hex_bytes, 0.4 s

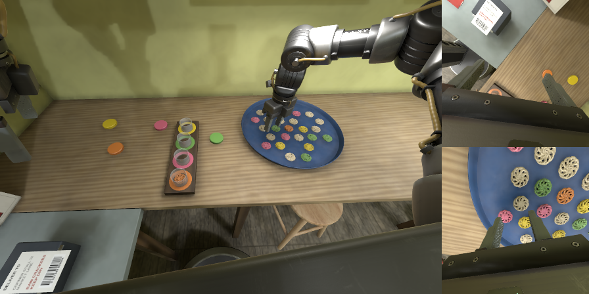R 202 459 471, -1 100 -1, 85 1 53, 48. L -352 217 208, -26 95 -15, -50 0 87, 110. Base. Head -9 52. Camera 544, 0 78 62, 100 0 0

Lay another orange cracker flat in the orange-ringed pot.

802C5B8F07FE807ADB906800800800800800800000800800800800800
